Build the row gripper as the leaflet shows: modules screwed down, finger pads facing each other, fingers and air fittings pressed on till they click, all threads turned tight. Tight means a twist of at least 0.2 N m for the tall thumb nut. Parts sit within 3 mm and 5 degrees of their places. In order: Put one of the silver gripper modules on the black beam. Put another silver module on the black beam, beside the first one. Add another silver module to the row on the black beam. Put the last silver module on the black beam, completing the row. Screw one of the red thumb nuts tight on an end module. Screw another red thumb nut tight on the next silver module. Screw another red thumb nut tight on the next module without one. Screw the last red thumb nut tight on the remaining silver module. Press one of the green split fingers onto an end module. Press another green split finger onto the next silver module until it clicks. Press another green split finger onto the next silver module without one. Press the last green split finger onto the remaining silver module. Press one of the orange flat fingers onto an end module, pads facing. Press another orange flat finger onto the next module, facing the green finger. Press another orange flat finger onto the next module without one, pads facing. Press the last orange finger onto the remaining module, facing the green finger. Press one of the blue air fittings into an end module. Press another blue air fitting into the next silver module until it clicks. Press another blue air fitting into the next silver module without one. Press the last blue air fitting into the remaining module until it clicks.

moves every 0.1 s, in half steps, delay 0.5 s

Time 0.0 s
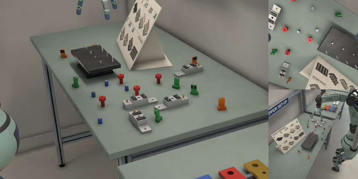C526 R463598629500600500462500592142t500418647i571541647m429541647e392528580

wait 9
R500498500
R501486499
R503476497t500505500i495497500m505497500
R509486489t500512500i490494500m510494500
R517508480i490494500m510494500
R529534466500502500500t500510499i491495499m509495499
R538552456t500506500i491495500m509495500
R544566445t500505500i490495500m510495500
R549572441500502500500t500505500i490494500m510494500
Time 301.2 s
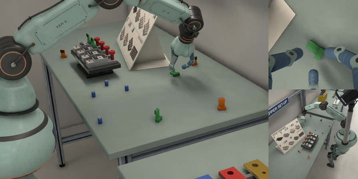C526 R535662649479588544536548420041t500472647i525514647m476515647e473572593

R500486500
R500474503496500498500
R498478507490500495500
R494492514486500494500t500501500i499499500m501499500
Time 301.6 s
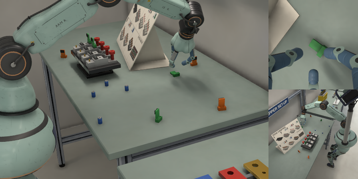C526 R535660649479588544536548420041t500472647i525514647m476515647e473572593

R490506519478500490500t500504499i495497498m505496498
R489516523472500487500t500503500i497498500m503498500
R487520528468500485500t500503499i496498498m505497498
R487522528467500484500t500499500i501501500m499500500
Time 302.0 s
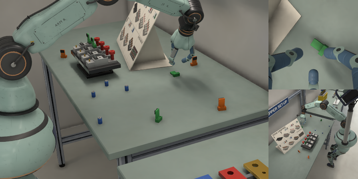C526 R534656650481589541536545418041t500472647i525514647m476515647e471569594

R490522528470500484500t500500501i500500501m499500500
R490522525472500487500
R492518518478500490500i500500501
R495514512486500494500
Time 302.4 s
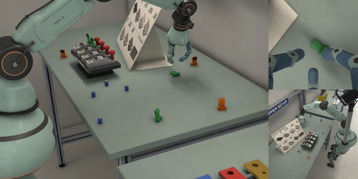C526 R532659654489597523539525412033t500475646i521512646m479512646e468569601

R497508505493500495500
hold
hold
hold
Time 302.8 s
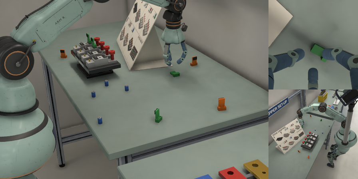C526 R531663659498600503541503409034t500475647i521512647m479512646e465572609

R501514499500502500500
R503528497
R502534496501502501500
R500530497
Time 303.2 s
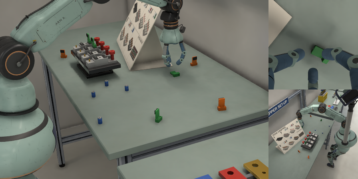C526 R530664659500600500541500409034t500475647i521512647m479512646e464573611

R501526499
R500522500
R500514500
hold
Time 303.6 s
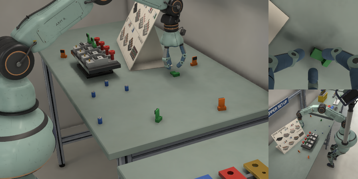C526 R531669659500600500540500408034t500475647i521512647m479512646e465575611

hold
hold
R500502500
R500504500
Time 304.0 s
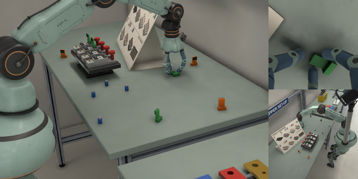C526 R531674659500600500539500408034t500475647i521512647m479512646e466577611

R500504500
R500506500
hold
Rt500500499
hold
R500504500
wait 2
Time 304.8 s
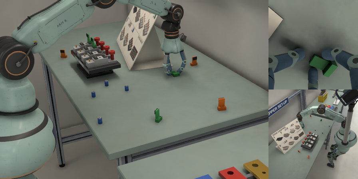C526 R531674659500600501540501408033t500476647i521512646m479512646e466577611

Rt500504500i496498500m504499500
R499506499
hold
R499508501t500504500i496498500m503498500
Rt500504501i496498501m503498501
Ri501500501m499501501
Rt500500499i497498499m503499499
Rt500503497i493496496m507496496
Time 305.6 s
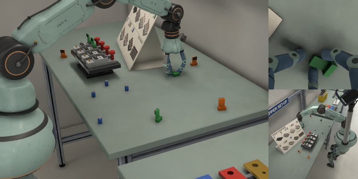C526 R531674658500600500539500408027t500479646i519511646m481511646e466577611

Rt500505496i489493494m510494494
Ri490494495m510495495
Rt500503499
Ri491497497m509497497
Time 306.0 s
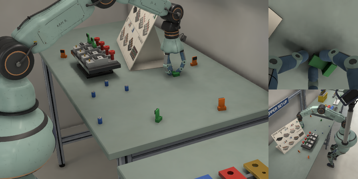C526 R531674658500600500539500408023t500483647i517510647m482510647e466577611

hold
R500502500
R499492501
R499482501
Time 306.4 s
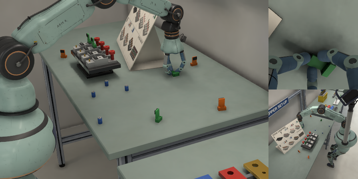C526 R531675658500600500539500408017t500487643i516507645m483507645e466578612

R500472500i491498496m509498496
R500470500
R500472500
R500478500
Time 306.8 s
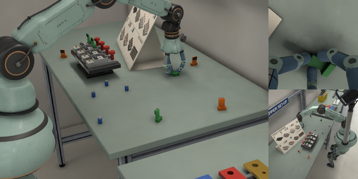C526 R531674658500600500539500408017t500487644i516507645m483507645e466577611

R500488500
hold
hold
R500498500
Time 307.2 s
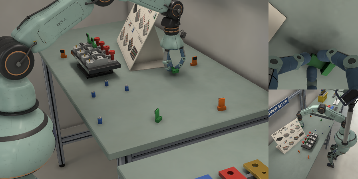C526 R531669659500600500539500408017t500486644i516507645m483507645e465574611

R501484499
R501472499504500502500
R502474496512502505500m509499497
R503484492521502508500
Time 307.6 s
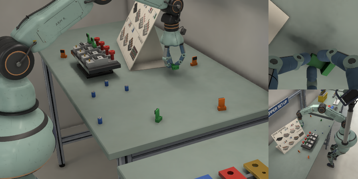C526 R531666659500600500539500408017t500486644i516507645m483507645e465574610

R505494488528500510500
R505500488533500511500m510498496
R505504488536502513500
R506504486537502515500
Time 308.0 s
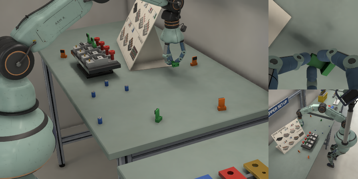C526 R531662658498600505539505408017t500486644i516507645m483507645e465571608

R506504486536502513500i490499496
R504504486536500513500
R504504486536500513500
R505506488536502513500
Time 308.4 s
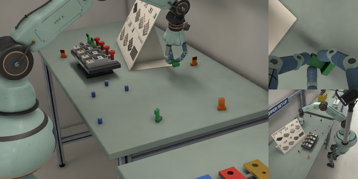C526 R531661657490596527537529412017t500487644i516507645m483507645e467568601

R505506488536502513500
R505504488536500513500i491498496
R505504488536500513500
R505506488537500515500
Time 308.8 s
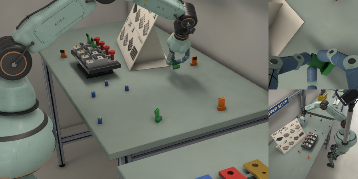C526 R532662654481583552532555423017t500487644i516507645m483507645e472570593

R505508488537502515500
R504508489536502513500
R502508490535500512500
R502512490532500512500
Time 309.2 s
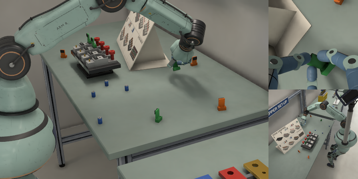C526 R533662653474565572525576440017t500487644i516507645m483507645e478577587

R502516493524500508500
R502516496517500507500
R500510497
hold
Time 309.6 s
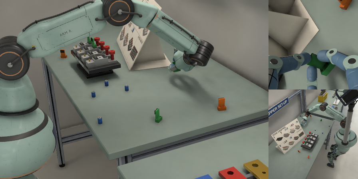C526 R534663651469541586516591463017t500487644i516507645m483507645e483588582

hold
hold
R500508500
R501514501499500499500
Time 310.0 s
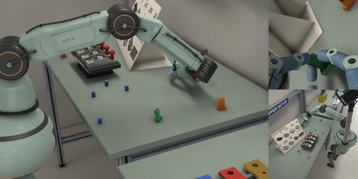C526 R534665649468528590512596475017t500487644i516507645m483507645e486597581

hold
R499504501
hold
R500500500
hold
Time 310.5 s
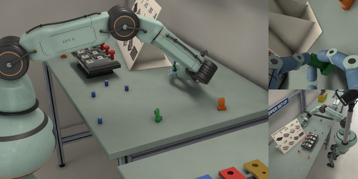C526 R534666649468528590512596474017t500487644i516507645m483507645e486598581

R500502500t500501500i490498496
R500504500
R500506500m510499496
R500506500t500501499
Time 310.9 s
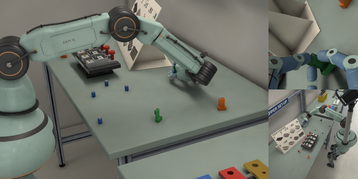C526 R534667650468529590512596474017t500487644i516507645m483507645e486598581

R500506500
R500500500
Ri490499496
hold
hold
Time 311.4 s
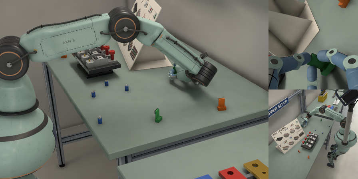C526 R534668650468529590512596474017t500486644i516507645m483507645e486599581

hold
hold
Ri493499497m508499497
Rt500501500i497500499m503500499
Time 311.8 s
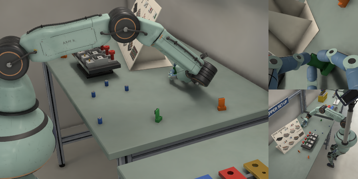C526 R534668650468529590512596474017t500486644i516507645m483507645e486599581

Rt500499500i501501500m499501500
Rt500498500i501501500m498501500
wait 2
Rt500494501i504503500m496503500
R500498500t500492502i505505501m496504501
R500496500t500492502i505505501m497504501
Rt500494502
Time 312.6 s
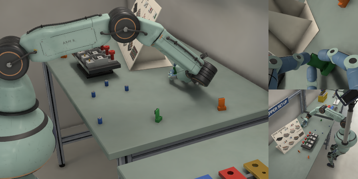C526 R534668650468529590512596474021t500485644i518508646m481508645e486599581

Rm499502501
hold
Rt500499500
hold
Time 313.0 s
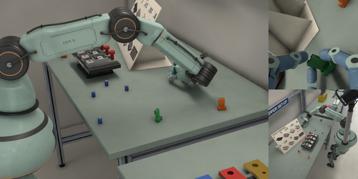C526 R534668650468529590512596474030t500479645i521511646m478511645e486598581

hold
R503496492
R505492482
R507488478
R507486481
R508480482
R507474483
